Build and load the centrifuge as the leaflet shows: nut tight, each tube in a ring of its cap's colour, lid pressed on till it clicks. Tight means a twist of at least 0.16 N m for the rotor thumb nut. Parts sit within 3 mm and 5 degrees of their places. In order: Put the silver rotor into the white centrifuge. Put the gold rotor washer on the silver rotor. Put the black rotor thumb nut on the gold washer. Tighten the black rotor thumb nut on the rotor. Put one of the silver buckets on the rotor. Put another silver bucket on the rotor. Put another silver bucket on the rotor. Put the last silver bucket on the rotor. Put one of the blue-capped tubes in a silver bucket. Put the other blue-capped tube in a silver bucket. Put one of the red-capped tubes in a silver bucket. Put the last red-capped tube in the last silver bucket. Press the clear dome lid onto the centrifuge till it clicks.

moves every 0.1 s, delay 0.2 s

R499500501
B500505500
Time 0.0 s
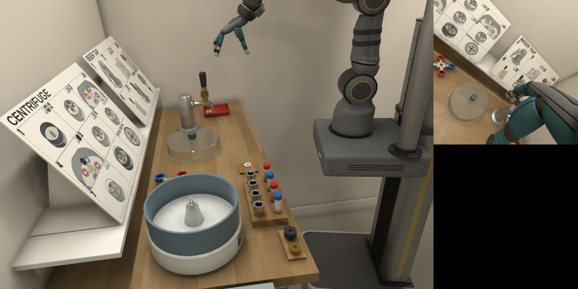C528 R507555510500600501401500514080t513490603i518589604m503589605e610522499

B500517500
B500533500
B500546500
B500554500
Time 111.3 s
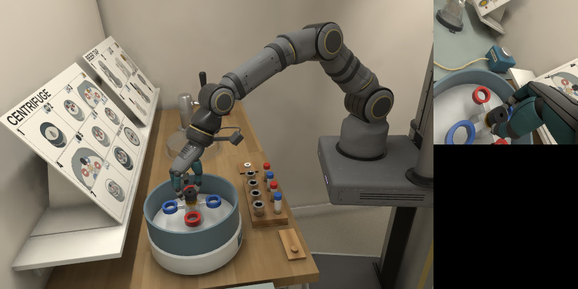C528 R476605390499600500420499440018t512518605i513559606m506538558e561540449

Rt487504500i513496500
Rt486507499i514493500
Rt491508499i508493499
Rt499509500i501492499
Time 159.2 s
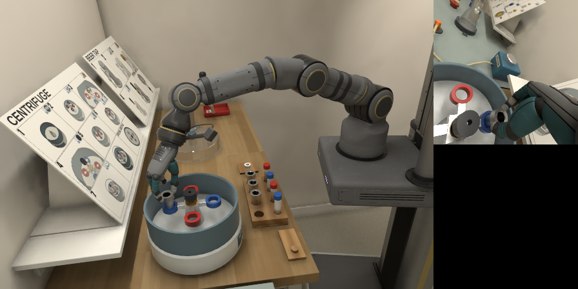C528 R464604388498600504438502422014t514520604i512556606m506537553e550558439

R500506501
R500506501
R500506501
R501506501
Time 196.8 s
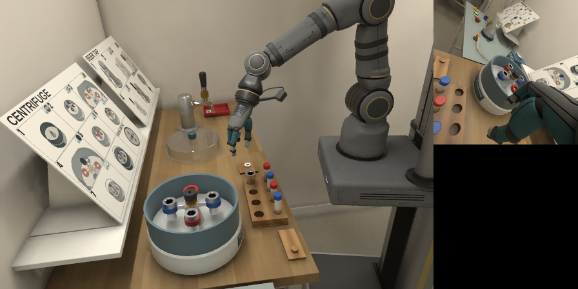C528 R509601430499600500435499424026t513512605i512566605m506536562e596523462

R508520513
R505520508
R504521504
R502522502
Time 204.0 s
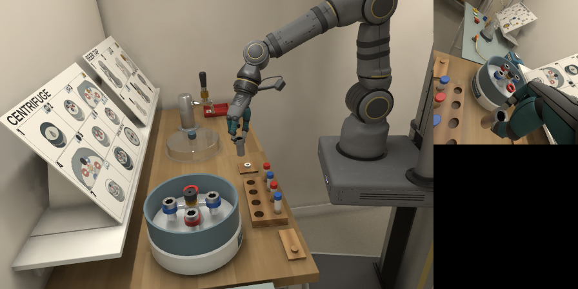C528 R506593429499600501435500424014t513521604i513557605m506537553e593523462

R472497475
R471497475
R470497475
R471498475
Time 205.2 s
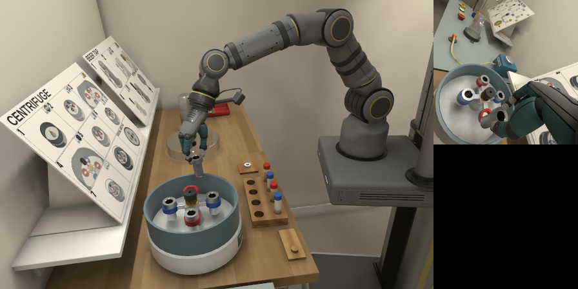C528 R479592405499600501435500424014t514521604i513557605m506538552e566535454

R491508493
hold
R498502499
hold
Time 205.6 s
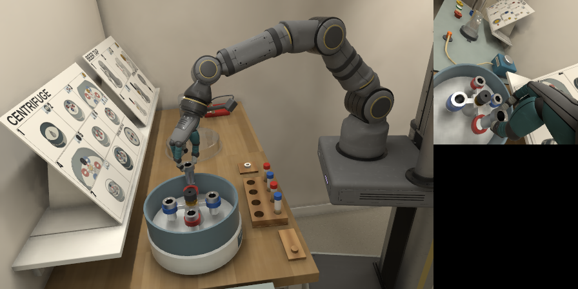C528 R475594402499600501435500424014t514521604i513557605m506538552e562538452

hold
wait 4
R501500502
R501503502500500502500
R501505502500500503500
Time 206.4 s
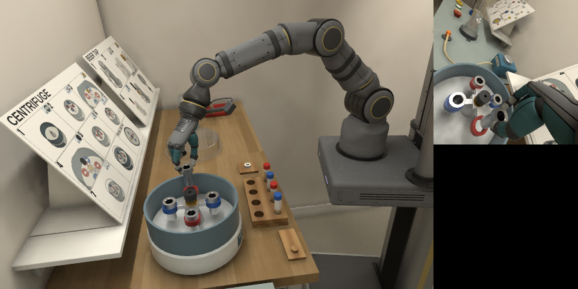C528 R475595402499600500435500424014t514521604i513557605m506538552e562538452

R501506502500500503500
R501506502
R500507502500500501500
R500507501
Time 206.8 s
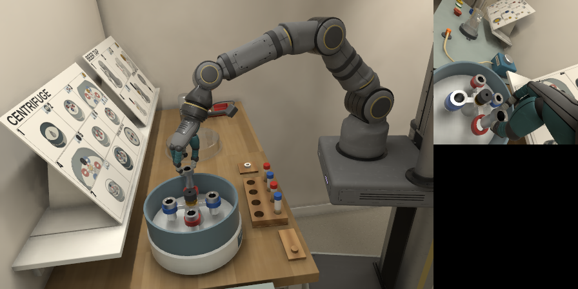C528 R475597402496600501435498424014t514521604i513557605m506538552e563537452

R500507501
R500506501
R500506501
R500506501
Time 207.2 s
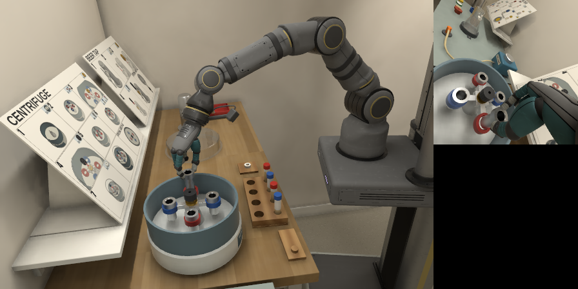C528 R475599402496600501435498424014t514521604i513557605m506538552e563538453

R500506501
R500506501
R500506501t500511498i501489497
R500507501
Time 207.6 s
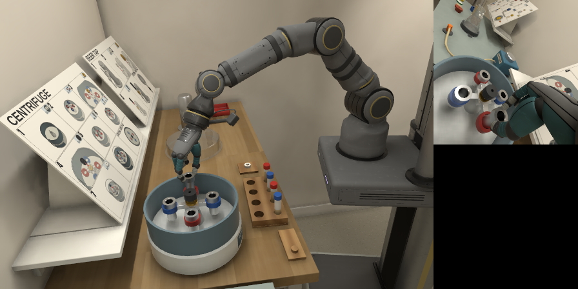C528 R475602402496600501435498424014t514521604i513557605m506538552e563538453

R500507501
R501507501
R501507501
R500506501
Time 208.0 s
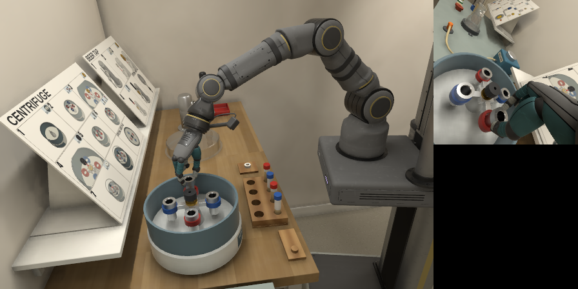C528 R475604402496600501435498424014t513520605i513557605m506538552e562538453

R500506501
R500506501
R500507501
R500507501
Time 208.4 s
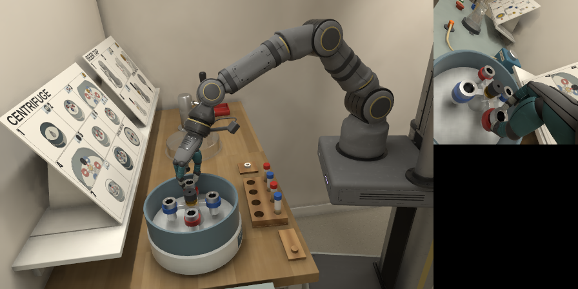C528 R475607402496600501435498424014t513520605i513557605m506538552e561539453

R500506501
hold
R500499501
hold
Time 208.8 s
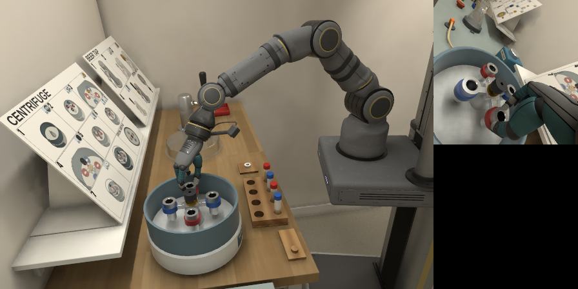C528 R475609402495600501435497424014t513521605i513557605m506538552e561539453

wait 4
Rt500509498i501491498
Rt500503499i501497499
Rt500499500i500501500
Rt500499500i500501500
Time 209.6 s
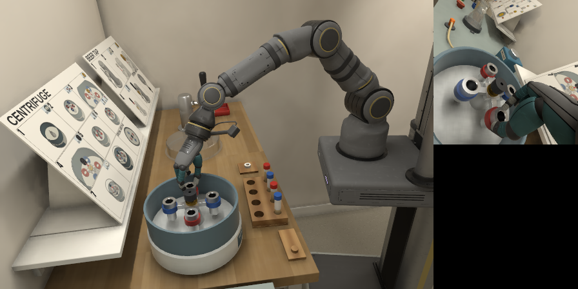C528 R475609402496600501435498424015t513520605i512557605m506538552e561539453

Rt500498500i500501500
Rt500498500i500502500
Rt500495500i500505500m500500501
Rt500493500i500507500m500499504
Rt500495500m500500505
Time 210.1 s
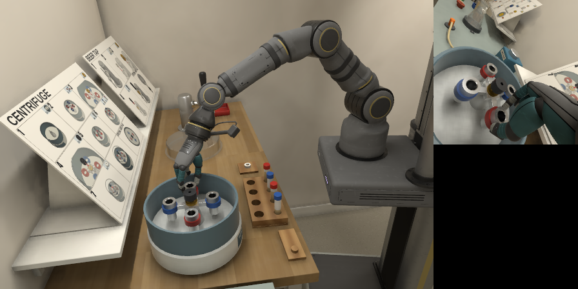C528 R475609402496600501435498424019t513518604i512560605m506538552e561539453

Rm500500505
Rm500500505
hold
R500498501m500499503
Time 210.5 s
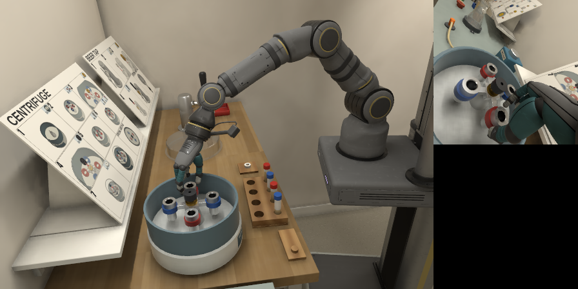C528 R475609402496600501435498424027t513512605i512566605m506538559e561539453

R500491501
R500482501m500499502
R500474501
R500473501
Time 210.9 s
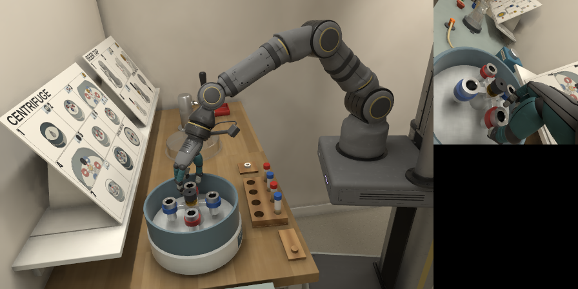C528 R475607402496600501435498424027t513512605i512566605m506537562e562539453

R500480501
R500489501
hold
hold
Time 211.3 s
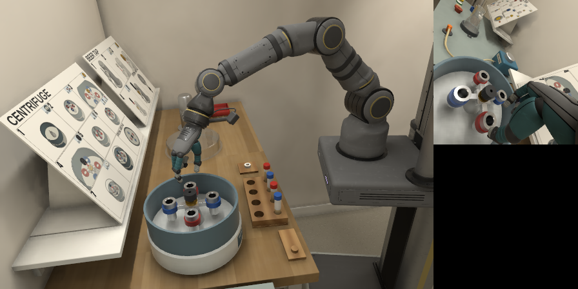C528 R475599402495600501435498424027t513512605i512566605m506536563e563537453

hold
R505499501
R510498501
R515496501
R518496501t500501500i500499500
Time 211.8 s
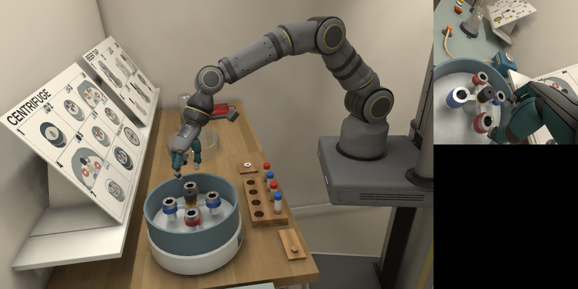C528 R476599402496600501435498424027t513512605i512566605m506536563e564536453

R521496501500500499500
R523496502
R526496502
R528497502500500499500t500501500
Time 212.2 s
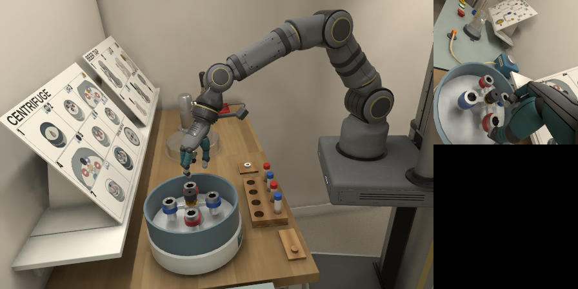C528 R482598402496600501435498424026t513513605i512566605m506536563e570532454

R529497501
R531498501
R532498501500500499500t500504500i501495500m500500499
R533498502500500498500t500501500i500498500m499500500
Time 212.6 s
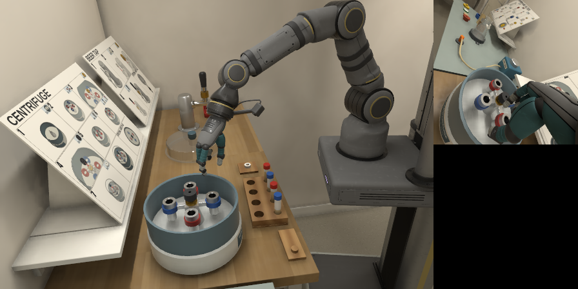C528 R492597402496600501435498424025t513513605i512566605m506536563e578528456

R533498502t500504500i500496500m500500499
R534499501t499500500i500501500m499500500
R535500500500500499500m500501500
R537501500t500499500i500501500m500500501
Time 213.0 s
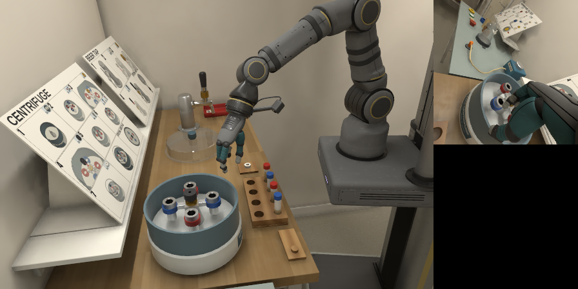C528 R504596403498600500435499424021t513516605i513562605m505536562e588525458

R538504500500500498500
R538507500t501501500
R535510500t500501500i500499500
R530512500i499500500
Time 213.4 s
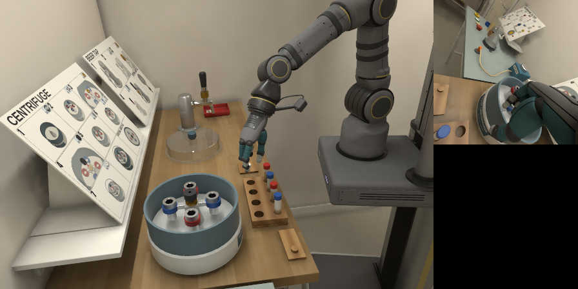C528 R517597402498600500435499424022t513515605i513563605m505536563e598523460

R520514501i500499500
R512515502i500500501
R505518503t500505499i500496499m500500499
R502520503t500501500i500499500
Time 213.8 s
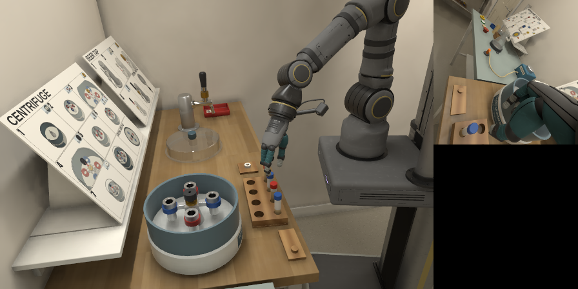C528 R527602402499600500435499424021t513516605i513563605m505536563e603523461

R501522502
R501522502
R500521501
R500518501
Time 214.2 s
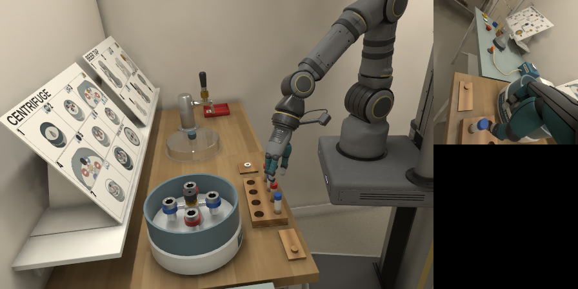C528 R528609402499600500435500424019t513517604i513562605m505536562e600523460

R500512501
hold
hold
hold
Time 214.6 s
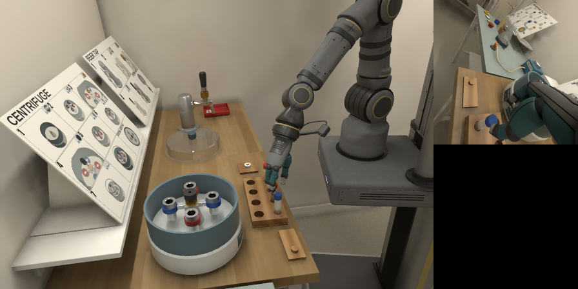C528 R528615402499600500435500424019t513517605i513562605m505536562e598523459

hold
R499501501
R498503501
R498505501
R498506501
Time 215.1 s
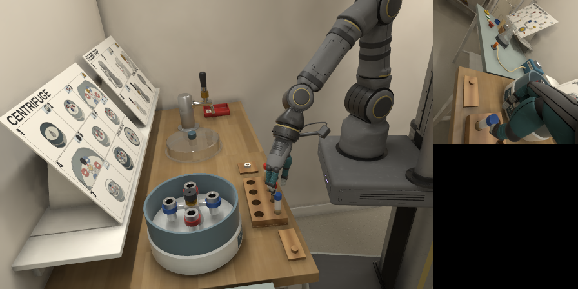C528 R528615402499600500435500424019t513517605i513562605m505536562e597523459

R499507501
R500507501
R500507501
R499506501
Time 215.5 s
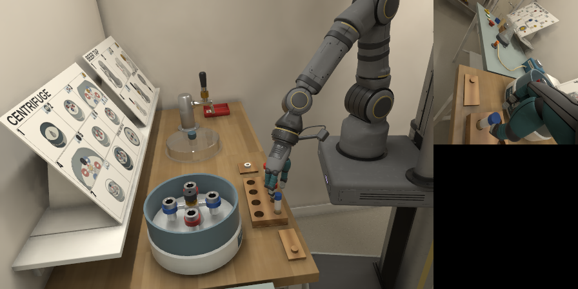C528 R528618403499600500435500424019t513517605i513562605m505536562e595523459

R499506501
R499506501
hold
hold
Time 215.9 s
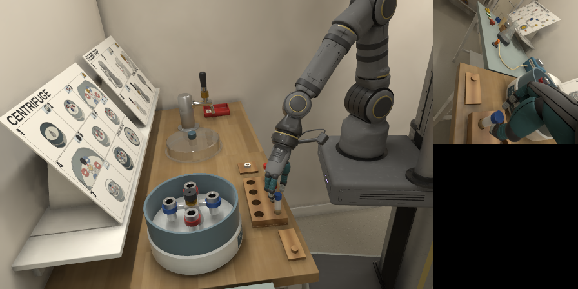C528 R528620403499600500435500424019t513517605i513562605m505536562e594524458

hold
Rt500503500i500497500
R500500500t500505500i500495500
Ri500495500
Rt500505500i500494500
Rt500504500i500494500
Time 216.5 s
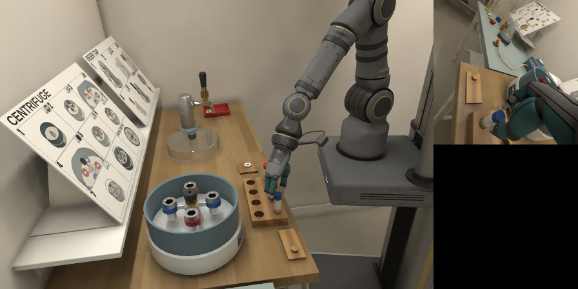C528 R528620402499600500435500424015t513520605i513559605m505536562e593524458

Rt500504500i500494500
Rt500504500i500494500
Rt500502499i500497499
Rt500506498i501494498m500500499
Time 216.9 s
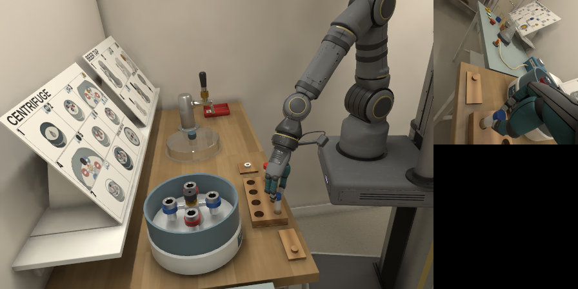C528 R528621402499600500435500424008t513524605i513553606m505536562e593524458

Rt501510497i502491497m500500497
hold
Rt501510497i501490497m500500497
Rm500500497
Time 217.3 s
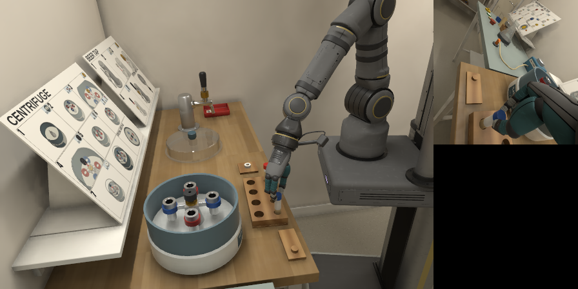C528 R528621402499600500435500424006t513525604i513552605m505536560e593524458

hold
hold
Rt501509498m500500497
hold
